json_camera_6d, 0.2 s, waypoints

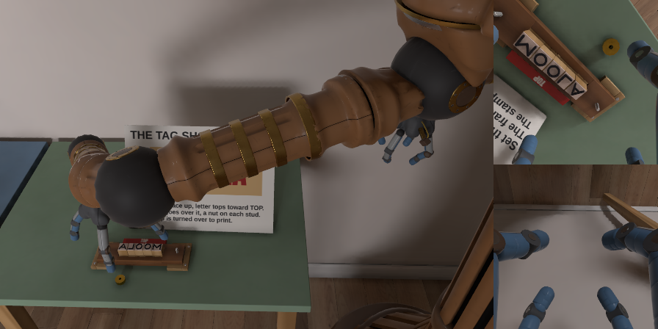R 471 -46 1360, -9 67 74, -70 -57 43, 90, tips 0 -55 179, 54 0 179, 0 55 179, -54 0 179. L -333 186 1137, 5 75 67, -2 67 -75, 166, tips 0 91 184, 118 0 176, 0 -94 184, -117 0 176. Base. Camera 973, -3 -75 -66
{"right": {"position": [0.471, -0.046, 1.360], "rotation": [-0.706, 0.483, -0.518, -0.703, -0.569, 0.428], "gripper": 0.090, "thumb": [0.000, -0.055, 0.179], "index": [0.054, 0.000, 0.179], "middle": [0.000, 0.055, 0.179], "ring": [-0.054, 0.000, 0.179]}, "left": {"position": [-0.333, 0.186, 1.137], "rotation": [0.999, -0.017, -0.049, -0.025, 0.667, -0.745], "gripper": 0.166, "thumb": [0.000, 0.091, 0.184], "index": [0.118, 0.000, 0.176], "middle": [0.000, -0.094, 0.184], "ring": [-0.117, 0.000, 0.176]}, "base": [0.000, 0.000, 0.000]}

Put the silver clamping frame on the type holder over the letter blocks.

{"right": {"position": [0.471, -0.046, 1.359], "rotation": [-0.706, 0.483, -0.518, -0.703, -0.565, 0.431], "gripper": 0.090, "thumb": [0.000, -0.055, 0.179], "index": [0.055, 0.000, 0.179], "middle": [0.000, 0.055, 0.179], "ring": [-0.055, 0.000, 0.179]}, "left": {"position": [-0.333, 0.186, 1.137], "rotation": [0.999, -0.017, -0.048, -0.025, 0.666, -0.745], "gripper": 0.195, "thumb": [0.000, 0.112, 0.179], "index": [0.110, 0.000, 0.179], "middle": [0.000, -0.110, 0.179], "ring": [-0.109, 0.000, 0.178]}, "base": [0.000, 0.000, 0.000]}
